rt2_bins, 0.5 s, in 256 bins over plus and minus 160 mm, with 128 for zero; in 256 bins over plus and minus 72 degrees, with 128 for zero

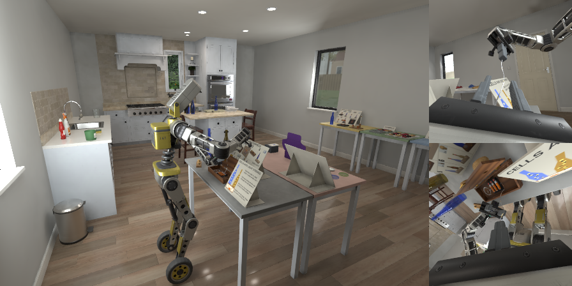R 395 -204 292, -16 64 -75, -36 -75 -56, 0. L 387 -126 215, 24 -88 42, -87 -39 -31, 40. Base. Camera -366 -1578 777, 40 88 -26, 91 -42 0

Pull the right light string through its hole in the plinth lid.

0 128 126 131 128 128 128 255 128 128 128 128 128 128 162 128 128 128
